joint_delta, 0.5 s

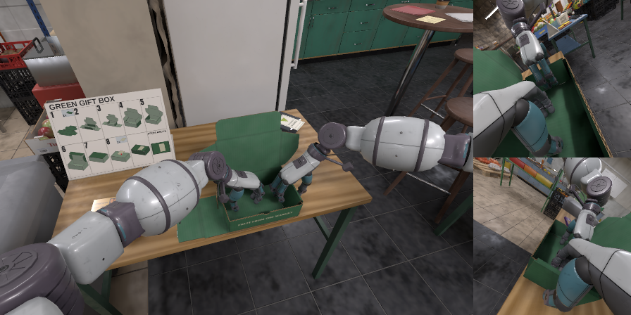R joints 83 41 -84 82 104 -53 -59, 715 -120 820, 0 1 -100, 5 100 1, 44, tips 22 29 153, 30 94 155, 6 95 155. L joints 85 34 -89 80 97 -44 -42, 738 38 803, 0 0 -100, -22 98 0, 56, tips 21 -20 153, 30 -97 155, 6 -96 154. Torso joints 508. Base. Camera 243 205 1505, 71 -20 -68, -28 -96 -1

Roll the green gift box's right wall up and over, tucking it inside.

R505502501499498496504485t500500500i500494499m500496499 L483499506489511513474498t501498500i500501500m500501500 T499 B500500500
